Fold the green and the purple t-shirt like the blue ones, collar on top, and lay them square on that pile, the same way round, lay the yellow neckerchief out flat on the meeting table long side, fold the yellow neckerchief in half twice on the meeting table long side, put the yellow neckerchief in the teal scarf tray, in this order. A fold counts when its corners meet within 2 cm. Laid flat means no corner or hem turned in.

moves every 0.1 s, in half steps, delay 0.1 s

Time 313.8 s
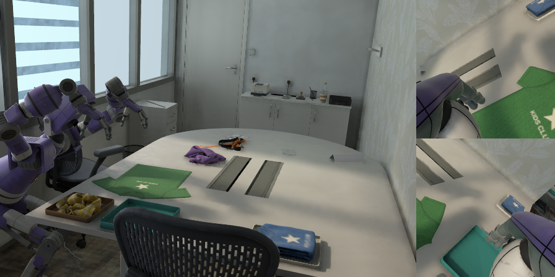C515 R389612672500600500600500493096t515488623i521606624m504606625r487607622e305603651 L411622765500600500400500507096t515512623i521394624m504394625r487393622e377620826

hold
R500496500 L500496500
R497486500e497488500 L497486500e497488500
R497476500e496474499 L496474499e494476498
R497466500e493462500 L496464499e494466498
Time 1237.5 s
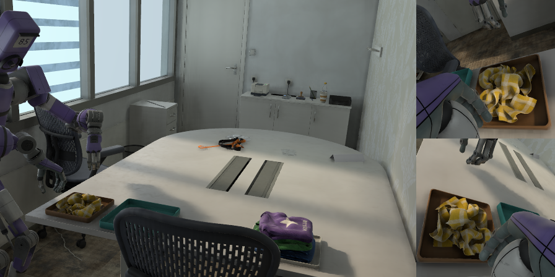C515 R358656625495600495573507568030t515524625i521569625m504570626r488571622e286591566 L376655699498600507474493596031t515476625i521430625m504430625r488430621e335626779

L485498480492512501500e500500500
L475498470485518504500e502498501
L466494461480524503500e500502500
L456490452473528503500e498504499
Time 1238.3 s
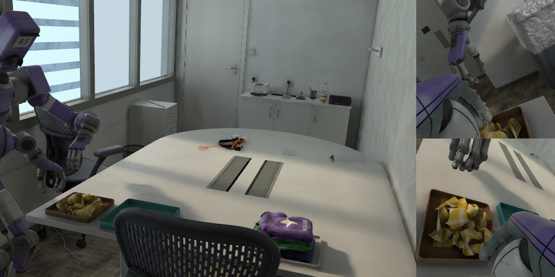C515 R358656625495600495573507568030t515524625i521569625m504570626r488571622e286591566 L360650680490596474507527596031t515476625i521430625m504430625r488430621e335627779

L437448436445520508500e495506497
L445440436441514510500e496508495
L457440443443504511500e496508495
L471440448445494515500e493508495
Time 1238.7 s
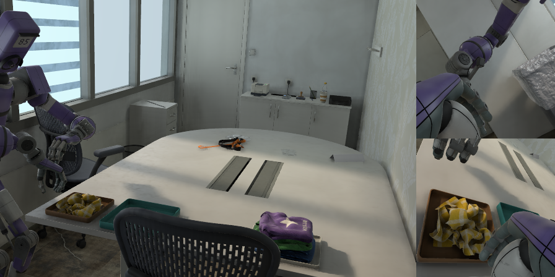C515 R358656625495600495573507568030t515524625i521569625m504570626r488571622e286591566 L346638664479577440516564576031t515476625i521430625m504430625r488430621e335628778

L488444455451484517500e493508495
L511454461460472518500e495508494
L536466467471460521500e498508496
L562476475483450520500e502504497
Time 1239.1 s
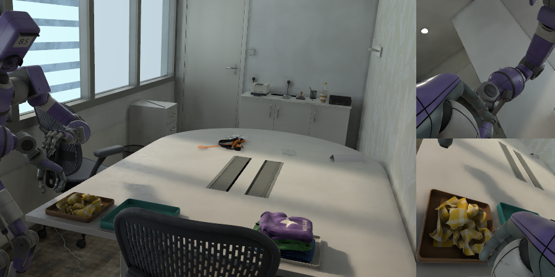C515 R358656625495600495573507568030t515524625i521569625m504570626r488571622e286591566 L346625654483550415496586552031t515476625i521430625m504430625r488430621e334629777

L584488486496444519500
L592502499509446519500e510494497
L586516510520448517500e512490496
L572534519532454518500e514490498
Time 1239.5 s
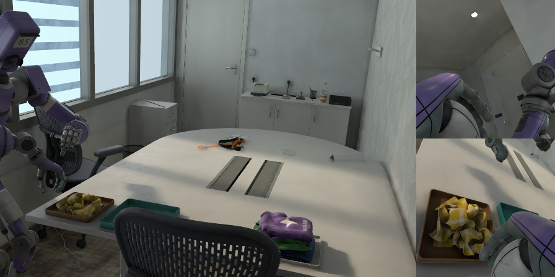C515 R358656625495600495573507568030t515524625i521569625m504570626r488571622e286591566 L365624652511550414464582544031t515476625i521430625m504430625r488430621e336629776

L556546528536462518500e513490499
L540556533542468520500e514490498
L519562538547476521500e512490496
L502564543549486520500e512490496
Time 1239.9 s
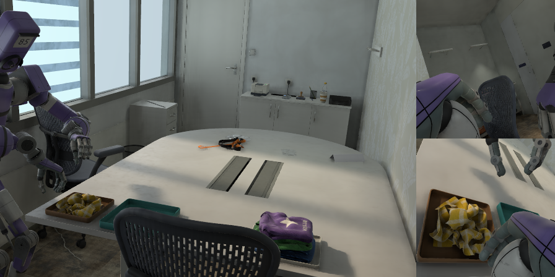C515 R358656625495600495573507568030t515524625i521569625m504570626r488571622e286591566 L376636659522575438441561552031t515476625i521430625m504430625r488430621e339626775

L488560545551492521500e512490496
L479556547549498520500e512490496
L472548546546504518500e512490496
L468542546543506518500e512492496
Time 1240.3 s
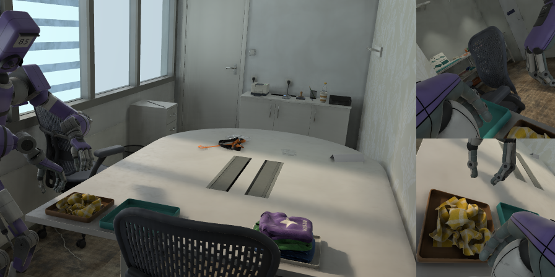C515 R358656625495600495573507568030t515524625i521569625m504570626r488571622e286591566 L374648668513593466432533565031t515476625i521430625m504430625r488430621e341624775

L467532543537508517500e510494497
L469524540532510513500e507494497
L474516533526510511500e507494497
L480510525520508509500e507496497
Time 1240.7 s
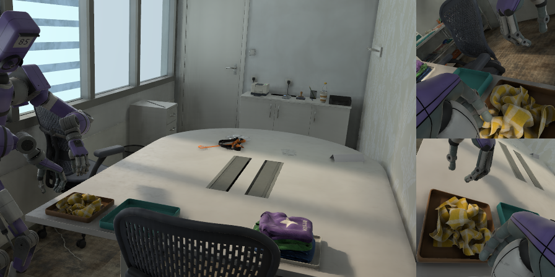C515 R358656625495600495573507568030t515524625i521569625m504570626r488571622e286591566 L366656679501600494434505575031t515476625i521430625m504430625r488430621e343623775

L486508517514506508500
L491504509508502503500
hold
hold
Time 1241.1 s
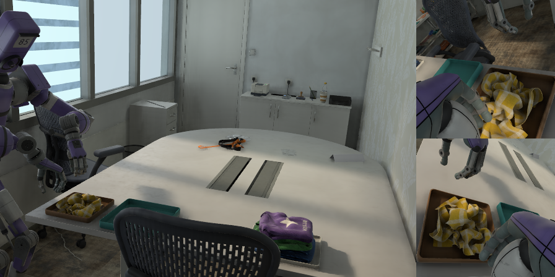C515 R358656625495600495573507568030t515524625i521569625m504570626r488571622e286591566 L362658684496600505437493577031t515476625i521430625m504430625r488430621e344622775

L501502498t500499500
L501512498498500499500i500501501m500501501r500501500
L501526496497500498500
L501540496495498497500i500501500
L500548493495496494500
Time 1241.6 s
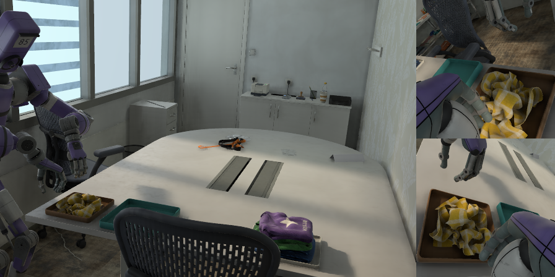C515 R358656625495600495573507568030t515524625i521569625m504570626r488571622e286591566 L363661683497600504437494577030t515475625i521431626m504430626r488430621e342624775

L501550491493496493500
L501552491492498494500
L503552492493498495500
L503552492
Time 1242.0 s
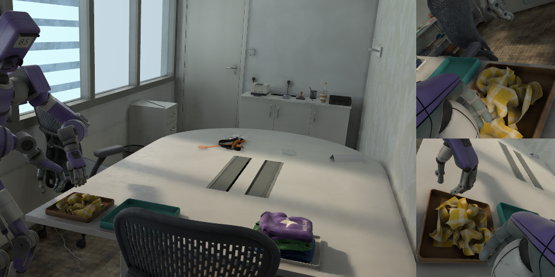C515 R358656625495600495573507568030t515524625i521569625m504570626r488571622e286591566 L363670682500600500435500576029t515475625i521431625m504431626r488431621e337628775

L500540493
L499530494
L500518497
hold
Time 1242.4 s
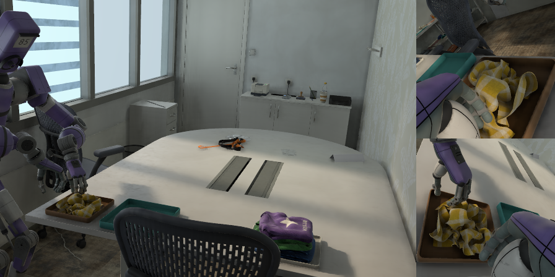C515 R358656625495600495573507568030t515524625i521569625m504570626r488571622e286591566 L364681680502600498434503576029t515475625i521431625m504431626r488431621e334632774

hold
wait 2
L500504500
L500510500
L498514499
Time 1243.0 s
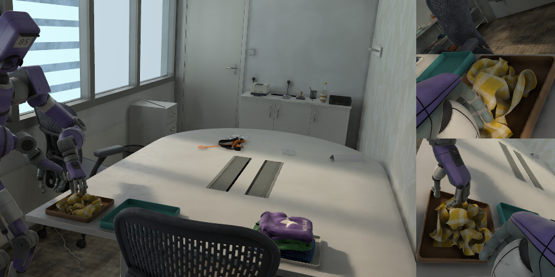C515 R358656625495600495573507568030t515524625i521569625m504570626r488571622e286591566 L364682680502600498434503575029t515475625i521431625m504431626r488431621e333632774

L498516499
L498518499
L498520499
L500516500
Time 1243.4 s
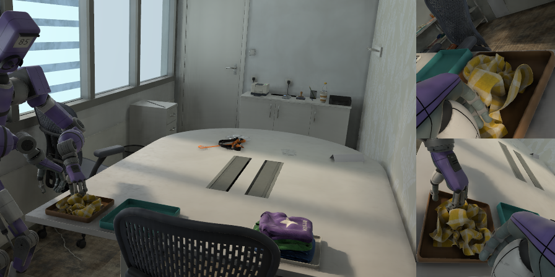C515 R358656625495600495573507568030t515524625i521569625m504570626r488571622e286591566 L363686679502600498435503576029t515475625i521431625m504431626r488431621e332633773

L502510501
L500504500m499500499
L500502500
hold
hold
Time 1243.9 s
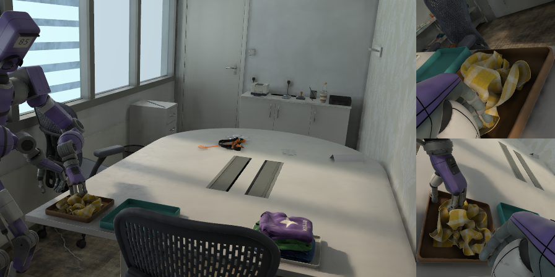C515 R358656625495600495573507568030t515524625i521569625m504570626r488571622e286591566 L363688679502600498434503576029t515475625i521431625m504431625r488431621e332634773

Lt500494500i500505500m500504501r500504500
hold
Lt500494500i500505500m500505500r500504500
Lt500494500i500505500m500506500r500504500
Lt500493500i500505500m500506500r500504500
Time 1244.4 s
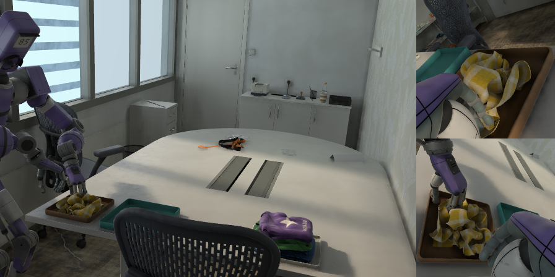C515 R358656625495600495573507568030t515524625i521569625m504570626r488571622e286591566 L363688679502600498435503576020t515472625i521437625m504436625r488435621e332634773

Lt500492499i500505500m500506500r500504500
Lt500491499i500506500m500506500r500504500
Lt500492499i500506500m500506500r500504500
Lt500494500i500506500m500506500r500505500
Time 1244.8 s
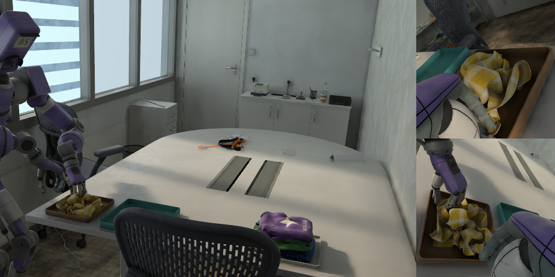C515 R358656625495600495573507568030t515524625i521569625m504570626r488571622e286591566 L363688679502600498435503576005t515464625i521443626m504444626r488441621e332634773

Lt500495499i500507499m500506499r500505500
Lt500494500i500507499m501507500r500505500
Lt500493499i500507498m501506499r500505500
Lt501492497i499506498m501503498r500507500
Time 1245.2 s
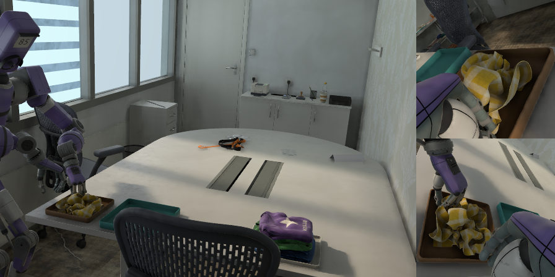C515 R358656625495600495573507568030t515524625i521569625m504570626r488571622e286591566 L363687679502600498434503575000t515462626i522448626m504449627r488447622e332634773

Lt502479492i498512495m500507496
Lt503470487i498517493m501510495
Lt504467485i498519492m501510495
Li500520491
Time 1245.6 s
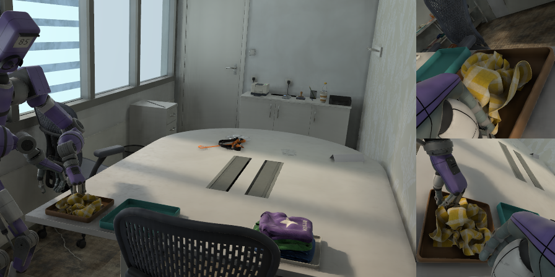C515 R358656625495600495573507568030t515524625i521569625m504570626r488571622e286591566 L363688679502600498435503576000t513461625i519448626m504451626r488453622e332634773

hold
hold
hold
L502494501
L502484501502502501500
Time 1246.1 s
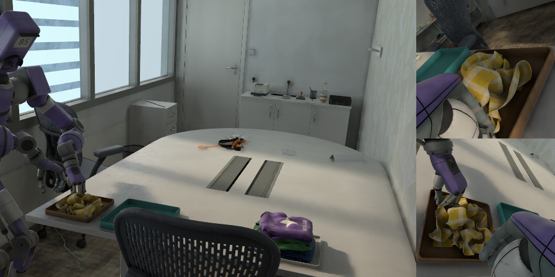C515 R358656625495600495573507568030t515524625i521569625m504570626r488571622e286591566 L363688679502600498434503576000t515459625i520449626m504451626r488453621e332634773

L502474501e518484503
L502466501502502501500
L504462501502504501500
L504464501503504502500
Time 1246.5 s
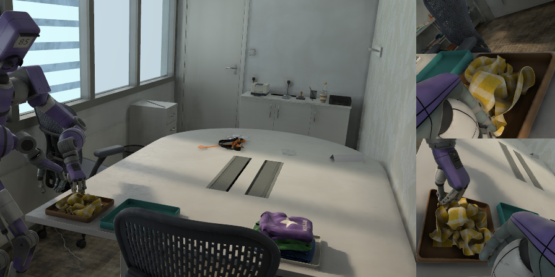C515 R358656625495600495573507568030t515524625i521569625m504570626r488571622e286591566 L364682680501600499435502576000t515459625i520449626m504451626r488453622e335631774

L504472501
L503480502502502501500
L502488501
hold
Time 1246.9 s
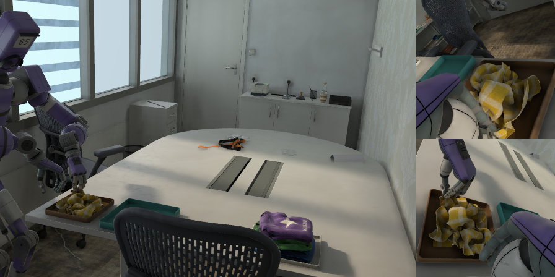C515 R358656625495600495573507568030t515524625i521569625m504570626r488571622e286591566 L364677680500600500437500578000t515459625i520449626m504451626r488453622e337629774

hold
hold
hold
L500488503500502500500
L504474505500504500500
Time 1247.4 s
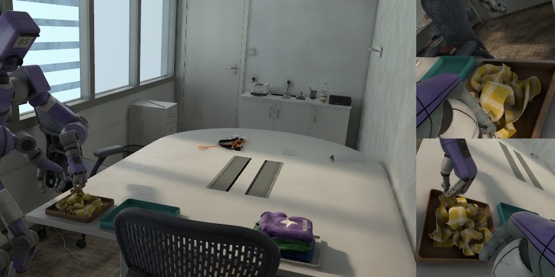C515 R358656625495600495573507568030t515524625i521569625m504570626r488571622e286591566 L364675680500600501438500578000t515459625i520449626m504451626r488453622e338629774

L509462509500506500500
L509454511499508502500
L511452515499508502500
L510454517500510500500
